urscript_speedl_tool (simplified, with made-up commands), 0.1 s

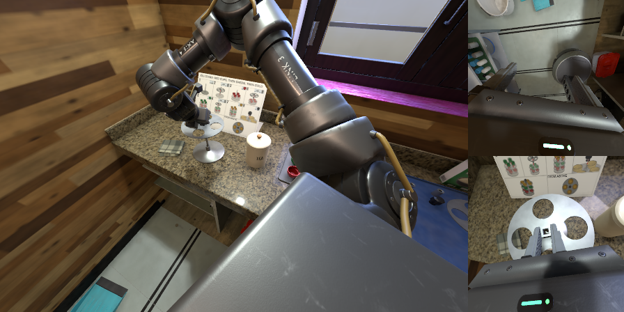R -132 372 544, 11 73 67, 99 0 -17, 19. L -531 359 -183, 0 100 0, 73 0 68, 110. Base. Head -43 47. Camera 601, 0 73 68, 100 0 0

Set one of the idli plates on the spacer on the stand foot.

right: speedl(in_tool([-0.079, -0.074, -0.006, -0.18, 0.01, 0.19]), a=5)
right: rq_move(254)
left: speedl(in_tool([0.001, -0.003, 0.002, 0.00, 0.00, 0.00]), a=5)
left: rq_move(0)
set_base([0.000, 0.000, 0.00])
set_head([0.00, 0.00])
